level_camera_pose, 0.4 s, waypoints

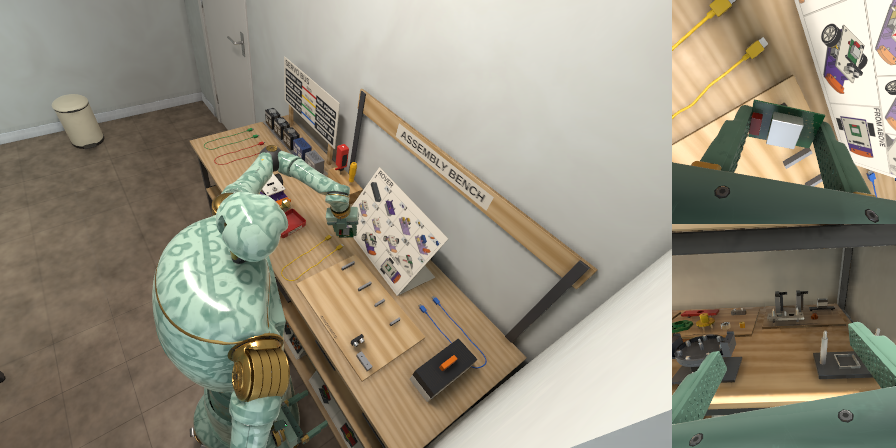R 46 1299 353, 83 7 55, 56 -19 -81, 110. L 132 1019 889, 25 97 7, 96 -24 -11, 55. Base. Camera 2033, 7 74 67, 100 -9 0
R511825338583507555556481419110 L533755472525597507596476489055 B500500500

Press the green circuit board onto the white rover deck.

L512755505517598513592489463044
